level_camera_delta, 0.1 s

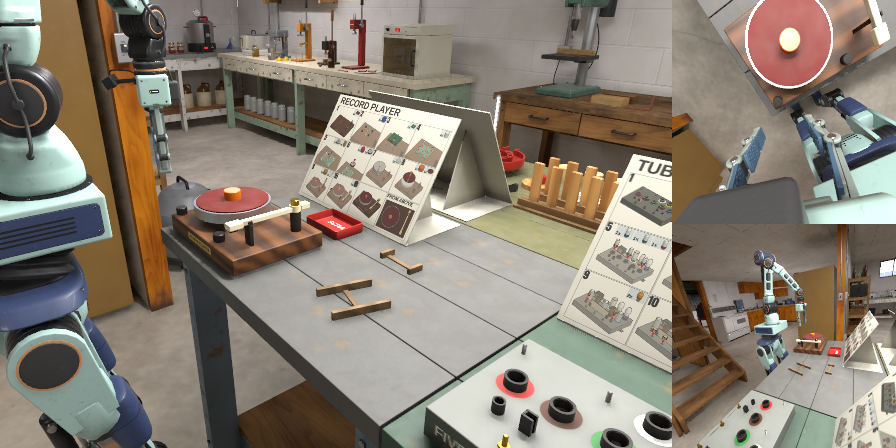R -381 307 1053, 0 100 0, 39 0 -92, 70. Base. Camera 487, 0 40 92, 100 0 0

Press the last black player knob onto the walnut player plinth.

done
